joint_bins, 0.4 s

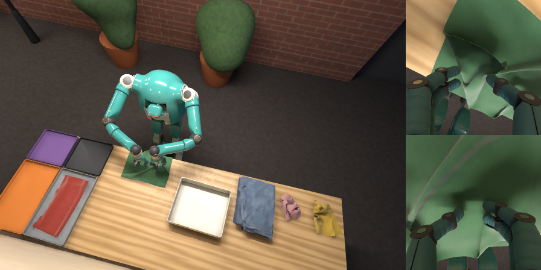R joints 74 27 -68 79 -109 87 -25, 478 -30 825, 0 0 -100, 0 -100 0, 29, tips 0 -24 146, 12 22 147, -12 22 147. L joints 69 38 -56 91 -109 96 0, 477 113 879, 0 0 -100, 50 -87 0, 40, tips 0 29 145, 12 -28 147, -12 -28 146. Torso joints 486. Base. Camera 1027 499 2483, -48 -6 -87, -23 97 5

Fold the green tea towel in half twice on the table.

128 127 128 127 128 127 127 59 128 128 128 128 128 128 128 128 128 128 128 128 128 128 128 128 81 128 128 128 128 128 128 128 128 128 128 128 128 128
